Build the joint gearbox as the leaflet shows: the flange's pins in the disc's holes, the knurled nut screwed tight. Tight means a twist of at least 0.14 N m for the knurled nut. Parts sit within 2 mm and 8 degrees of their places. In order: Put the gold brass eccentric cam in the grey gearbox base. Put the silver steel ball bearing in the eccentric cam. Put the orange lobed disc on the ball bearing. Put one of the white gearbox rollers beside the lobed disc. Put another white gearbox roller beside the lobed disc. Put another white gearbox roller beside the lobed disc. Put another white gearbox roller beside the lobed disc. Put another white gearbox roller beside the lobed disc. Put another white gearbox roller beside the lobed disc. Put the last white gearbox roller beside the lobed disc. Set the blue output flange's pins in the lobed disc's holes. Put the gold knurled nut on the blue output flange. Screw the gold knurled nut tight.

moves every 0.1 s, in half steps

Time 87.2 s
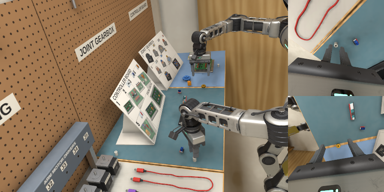C531 R555654543500600500404500529073e615600583 L521676416500600500473500596024e573609368

L500538500
L498514501500500500500
L500504500
hold
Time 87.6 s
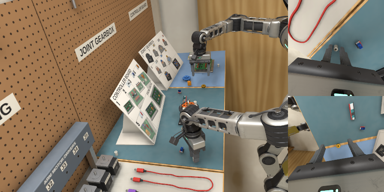C531 R555654543500600500404500529073e615600583 L521681416500600500473500596024e573610369

L500500500500500500476
hold
hold
hold
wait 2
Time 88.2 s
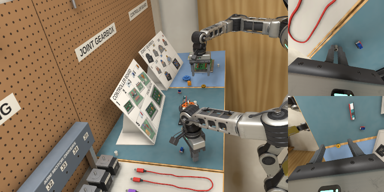C531 R555654543500600500404500529073e615600583 L521681416500600500473500596012e573610369

L500454504
L501412513
L499406539
L497426568
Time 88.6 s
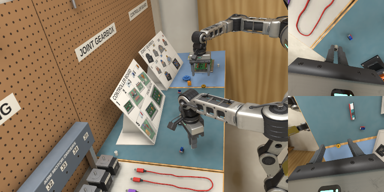C531 R555654543500600500404500529073e615600583 L520665422500600500473500596012e572606369

L495450593
L497470603
L496478606e460486576
L496478606
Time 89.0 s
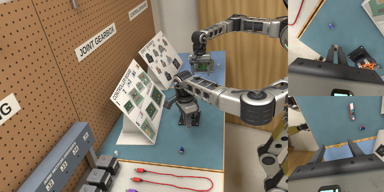C531 R555654543500600500404500529073e615600583 L519658444500600499473501596012e563603384

L497478608
L497480608
L497480608
L495478609
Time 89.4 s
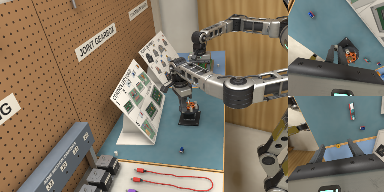C531 R555654543500600500404500529073e615601583 L519653468500600500473501596012e557602404

L495478609
L496484601e504482601
L498514573e506498575
L498542538
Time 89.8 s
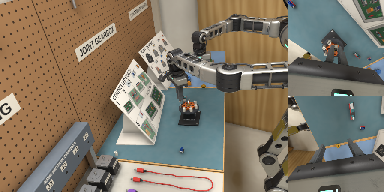C531 R555654543500600500404500529073e615600583 L518652486500600499473501596012e557600426

L498538513
L499514503
L500502500
hold
hold
